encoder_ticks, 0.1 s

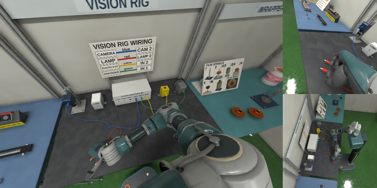R joints 42 24 -97 114 7 -60 80, 313 142 33, -14 23 -96, 87 50 0, 8, tips 18 30 106, 18 63 108, 6 43 74, -10 40 66, -21 39 60. Torso joints 845. Base. Camera 121 -38 712, 57 -30 -77, -47 -88 0
2522,2318,944,3345,2128,1360,2955,8,18,30,106,18,63,108,6,43,74,-10,40,66,-21,39,60,845,0,0,2048

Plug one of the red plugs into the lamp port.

2509,2312,937,3320,2113,1384,2948,8,18,30,106,18,63,108,6,43,74,-10,40,66,-21,39,60,845,0,0,2048
